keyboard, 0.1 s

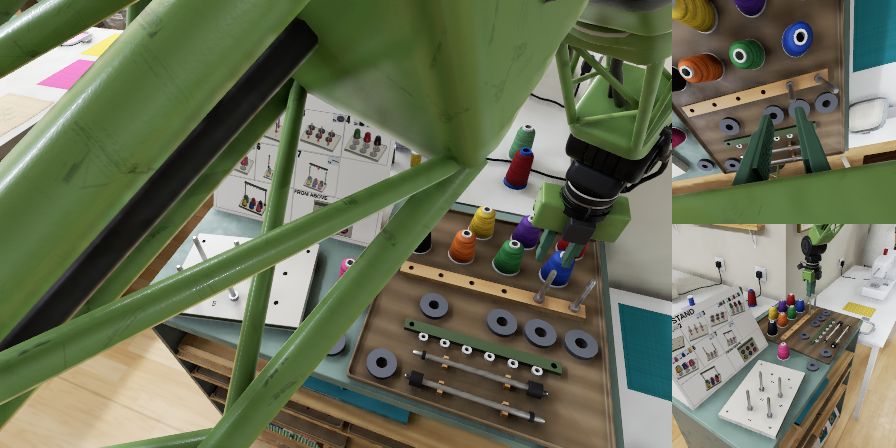R 325 542 406, -1 100 0, 94 0 -35, 28. Camera 683, -4 73 68, 100 6 0

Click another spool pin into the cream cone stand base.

> d3 f15 x3
